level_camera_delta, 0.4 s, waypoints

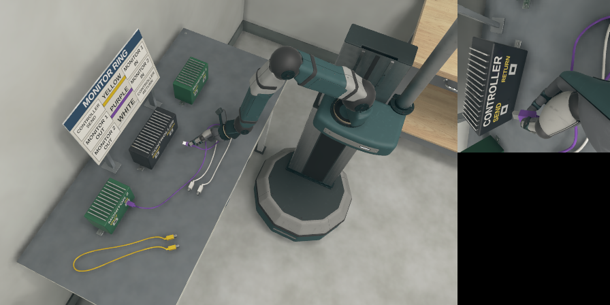R -105 1351 732, -89 12 -45, -14 86 49, 1, tips 15 36 124, 16 60 125, 7 45 63. Base. Camera 1454, 3 89 46, 100 -3 0

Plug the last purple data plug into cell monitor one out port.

R497501500467524494499t500507498i501493498m500501499 B500500500
